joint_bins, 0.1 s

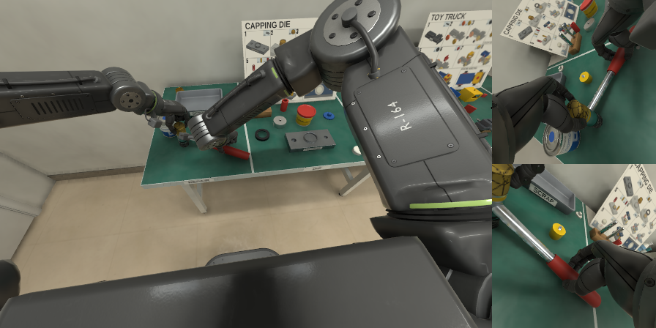R joints 111 0 -127 101 71 -71 129, 496 18 35, 0 0 -100, 92 -40 0, 19, tips 13 22 104, 20 54 105, 6 54 105, -9 36 47, -18 35 43. L joints 113 46 -123 104 89 -38 10, 550 154 94, 5 13 -99, -67 74 6, 19, tips 12 -17 105, 13 -58 106, 5 -38 53, -9 -36 47, -19 -35 42. Torso joints 581. Base. Camera 123 -8 489, 54 -7 -84, -13 -99 0

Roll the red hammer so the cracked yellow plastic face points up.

128 128 128 128 128 128 128 15 128 128 128 128 128 128 128 128 128 128 128 128 128 128 128 129 127 127 132 114 124 151 12 128 128 128 128 128 128 128 128 128 128 128 128 128 128 128 128 128 128 128
